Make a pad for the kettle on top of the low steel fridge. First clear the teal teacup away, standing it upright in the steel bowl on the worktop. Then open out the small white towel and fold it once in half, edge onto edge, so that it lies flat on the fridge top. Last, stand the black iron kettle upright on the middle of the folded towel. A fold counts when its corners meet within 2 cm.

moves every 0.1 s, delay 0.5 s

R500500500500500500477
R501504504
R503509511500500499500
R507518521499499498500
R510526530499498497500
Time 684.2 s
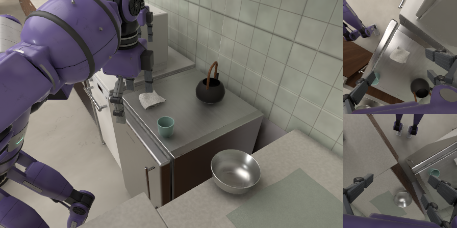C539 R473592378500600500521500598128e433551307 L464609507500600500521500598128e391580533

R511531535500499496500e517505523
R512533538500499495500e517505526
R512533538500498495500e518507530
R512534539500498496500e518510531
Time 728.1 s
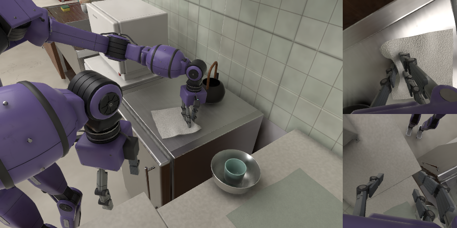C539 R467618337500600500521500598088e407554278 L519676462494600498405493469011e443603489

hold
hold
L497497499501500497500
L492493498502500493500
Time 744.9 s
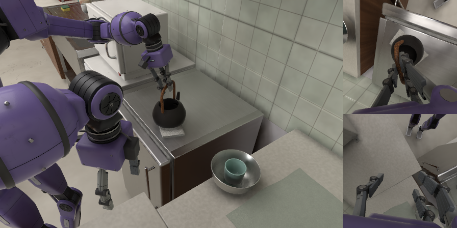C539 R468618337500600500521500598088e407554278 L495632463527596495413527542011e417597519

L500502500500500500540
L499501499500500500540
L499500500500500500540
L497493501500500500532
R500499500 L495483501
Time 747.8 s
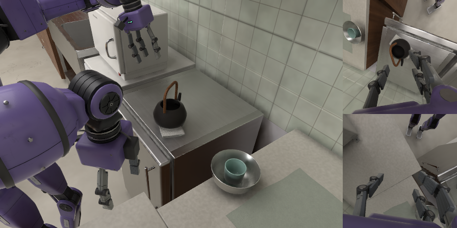C539 R468618337500600500521500598088e407554278 L478599466527596495413527542060e410566531

done
